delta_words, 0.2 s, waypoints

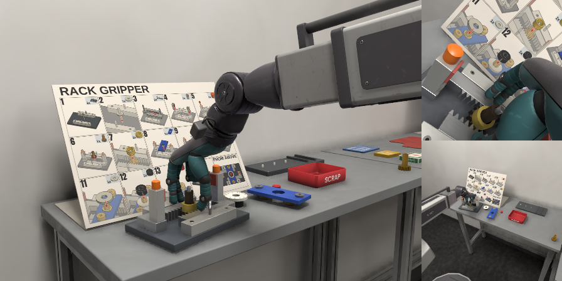R -43 228 706, 0 100 0, -74 0 67, 47, tips 15 17 122, 24 80 123, 6 79 123, -9 31 79, -18 32 70. Camera 280, 0 16 99, 100 1 0

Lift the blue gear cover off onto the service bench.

R down 2 near 1 cw 1 close 5t500502500i500496500m500496499r500499499l500501501
